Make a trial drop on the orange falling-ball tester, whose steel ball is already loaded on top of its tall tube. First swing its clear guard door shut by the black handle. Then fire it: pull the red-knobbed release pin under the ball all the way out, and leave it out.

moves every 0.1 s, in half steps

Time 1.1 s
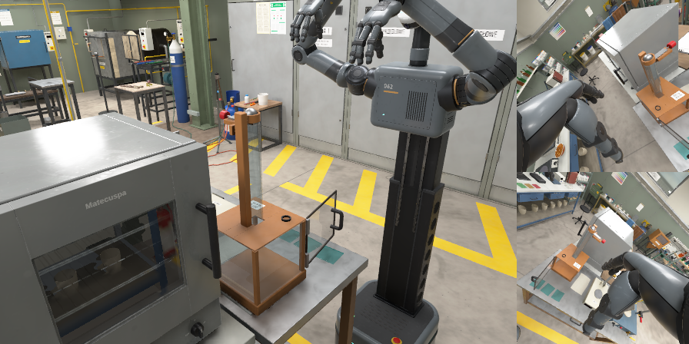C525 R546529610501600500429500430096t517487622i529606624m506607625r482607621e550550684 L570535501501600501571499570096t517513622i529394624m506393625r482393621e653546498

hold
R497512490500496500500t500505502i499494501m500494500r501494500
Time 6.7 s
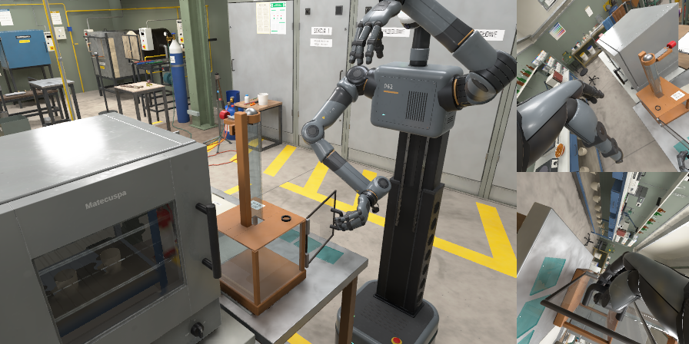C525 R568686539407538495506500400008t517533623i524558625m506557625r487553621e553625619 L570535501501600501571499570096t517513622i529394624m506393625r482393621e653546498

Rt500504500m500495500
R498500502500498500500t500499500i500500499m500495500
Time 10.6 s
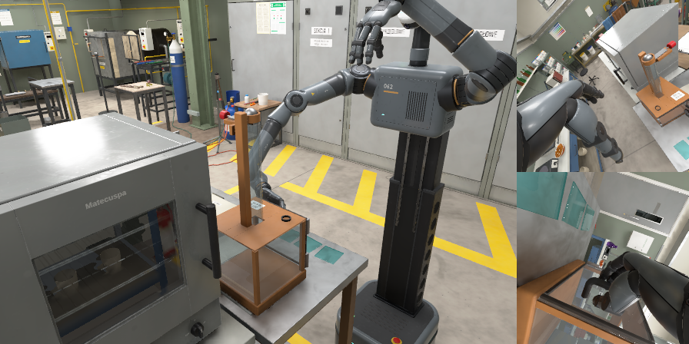C525 R505685544473537411596500471029t517524623i526572624m506567624r485569622e534593621 L570535501501600501571499570096t517513622i529394624m506393625r482393621e653546498

R503494506500504500500m500515500r499513499
R504490512498506498500t499488500i500505500
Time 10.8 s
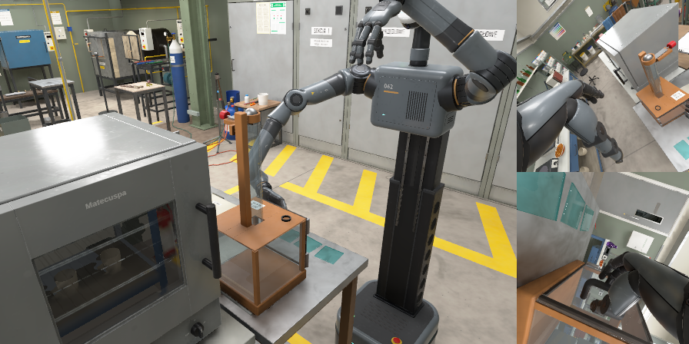C525 R506685545472537412595500470047t518516623i527580624m506578624r485579621e533591622 L570535501501600501571499570096t517513622i529394624m506393625r482393621e653546498

R506480517497512496500t499491500
R511472519495518495500t500497500
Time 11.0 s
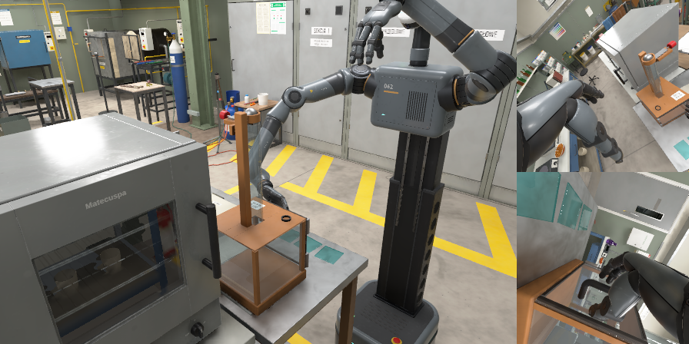C525 R506684546470537412595499467055t517510623i527582624m506582624r484582621e532588625 L570535501501600501571499570096t517513622i529394624m506393625r482393621e653546498

R513458518493524491500t500501500
R514448516492530489500t500503500
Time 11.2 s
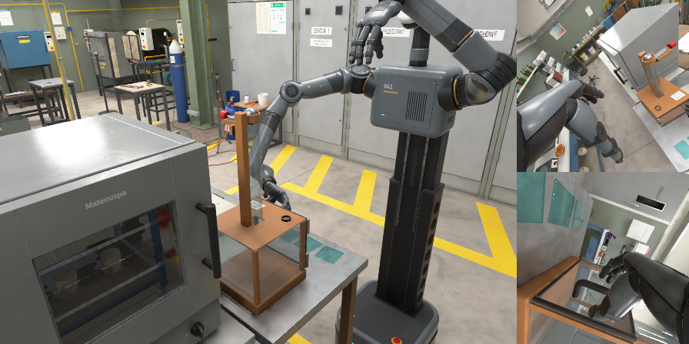C525 R507679549462536415590495457057t517509623i527582624m506582624r484582621e530584631 L570535501501600501571499570096t517513622i529394624m506393625r482393621e653546498

R512444511492532487500
R511446509492532487500
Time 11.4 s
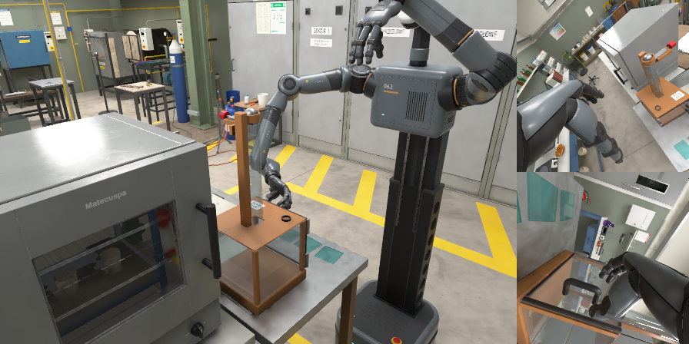C525 R508673550453536419584489446056t517510623i527582624m506582624r484582621e529579638 L570535501501600501571499570096t517513622i529394624m506393625r482393621e653546498

R508444503490532487500
R506442501490532485500
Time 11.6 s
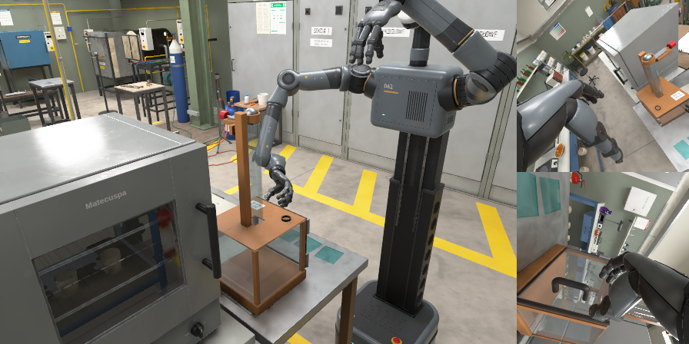C525 R509667551444536425575484437055t517511623i527582624m506582624r484582621e529576644 L570535501501600501571499570096t517513622i529394624m506393625r482393621e653546498

R504442501490532485500
R504442501490532485500
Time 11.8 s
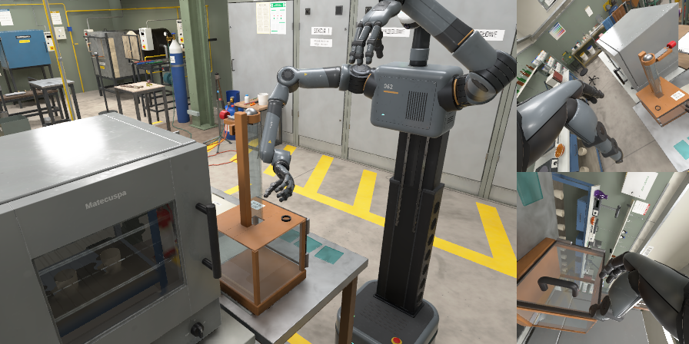C525 R509660551437537431566477428055t517511623i527582624m506582624r484582621e530574650 L570535501501600501571499570096t517513622i529394624m506393625r482393621e653546498

R502440500490530485500
R502438498490530485500e509484533
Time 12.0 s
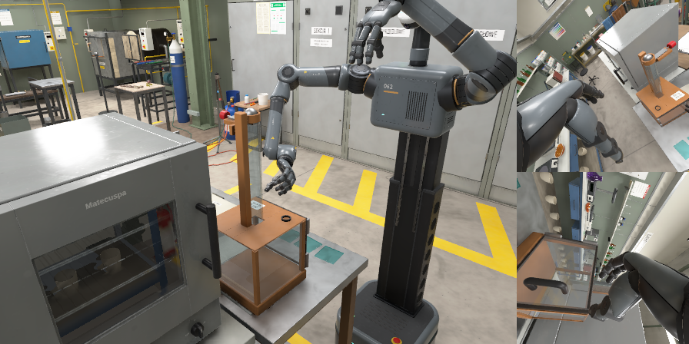C525 R509654551432538438555471422055t517511623i527582624m506582624r484582621e531572655 L570535501501600501571499570096t517513622i529394624m506393625r482393621e653546498

R499436496490530483500e508480527
R499434496490532483500
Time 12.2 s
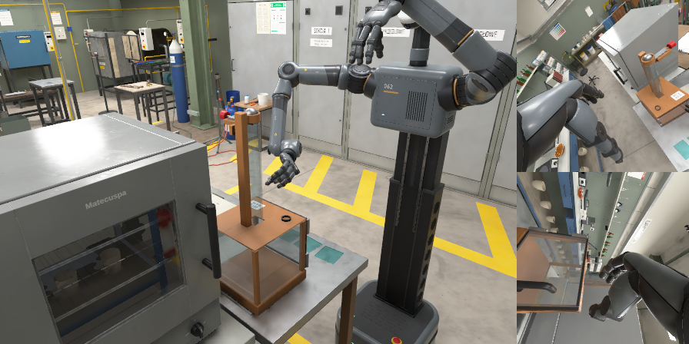C525 R509647551427541445544465417055t517511623i527582624m506582624r484582621e532570658 L570535501501600501571499570096t517513622i529394624m506393625r482393621e653546498

R497432496490532483500
R495432495489530481500
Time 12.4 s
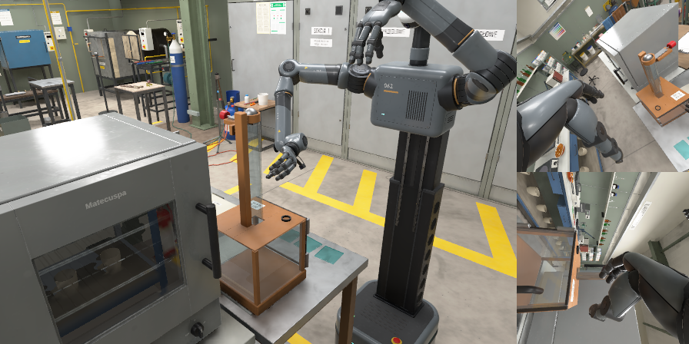C525 R509640551424544452531460414055t517511623i527582624m506582624r484582621e533568661 L570535501501600501571499570096t517513622i529394624m506393625r482393621e653546498

R493426493489528481500
R491424495489528481500
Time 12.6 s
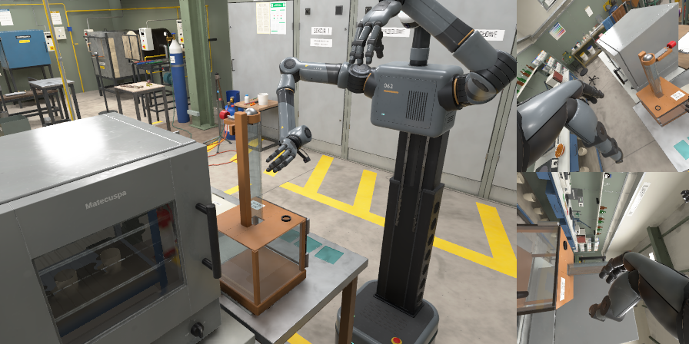C525 R508634550423547457521456413055t517511623i527582624m506582624r484582621e533566663 L570535501501600501571499570096t517513622i529394624m506393625r482393621e653546498

R489422493491528479500e507470507
R489418491491526477500e508466501
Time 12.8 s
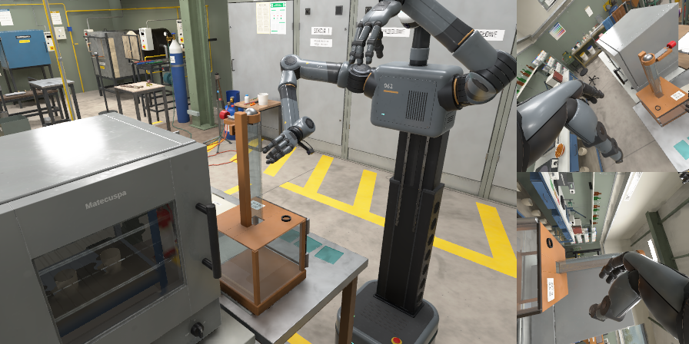C525 R506624550422553466505451413055t517511623i527582624m506582624r484582621e534563664 L570535501501600501571499570096t517513622i529394624m506393625r482393621e653546498

R485416492490526475500
R482414490490524473500
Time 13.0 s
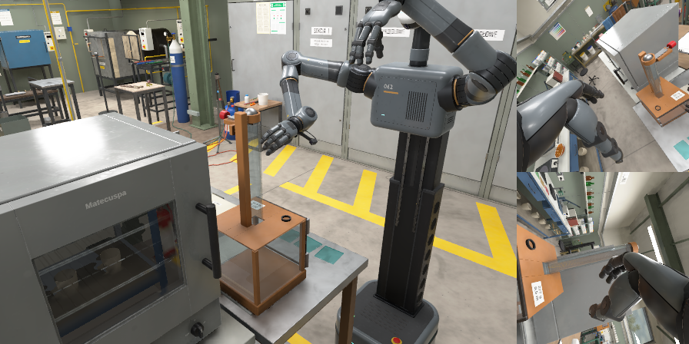C525 R505615549425559471492448415055t517511623i527582624m506582624r484582621e535559664 L570535501501600501571499570096t517513622i529394624m506393625r482393621e653547498

R476410489492522473500
R474408489492520471500
